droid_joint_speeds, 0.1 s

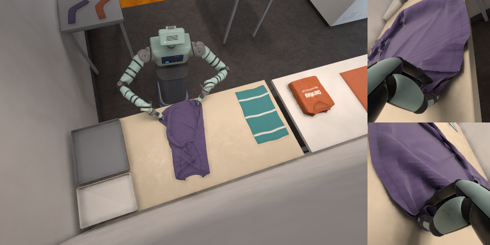R joints 67 61 -46 93 109 -70 -3, 594 -184 14, 1 1 -100, 48 87 1, 1, tips 14 35 102, 17 49 104, 4 49 104. L joints 43 56 -20 122 89 -89 35, 498 180 13, 0 0 -100, -71 70 0, 1, tips 13 -36 102, 17 -50 104, 3 -50 104. Torso joints 136. Base. Camera 1168 -118 1430, -33 8 -94, 18 98 3

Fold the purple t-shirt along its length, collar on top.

[0.00, 0.11, -0.01, 0.17, 0.00, -0.01, 0.16, 1.00, 0.000, 0.000, 0.000, 0.000, 0.000, 0.000, 0.000, 0.000, 0.000, 0.02, 0.06, 0.04, 0.00, 0.08, -0.01, 0.00, 1.00, 0.000, 0.000, 0.000, 0.000, 0.000, 0.000, 0.000, 0.000, 0.000, 0.000, 0.000, 0.000, 0.00]
